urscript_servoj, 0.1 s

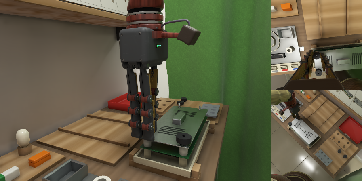R joints 9 24 33 83 0 40 33, 625 -95 905, -1 0 -100, -67 -74 1, 25. Torso joints 255. Camera 705 248 1056, -16 -96 -22, -98 18 -3
servoj([0.1594, 0.4211, 0.5775, 1.4476, -0.0034, 0.6956, 0.5780])
rq_move(208)
set_torso([0.255])

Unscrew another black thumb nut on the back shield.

servoj([0.1576, 0.4224, 0.5763, 1.4460, -0.0075, 0.6958, 0.0332])
rq_move(212)
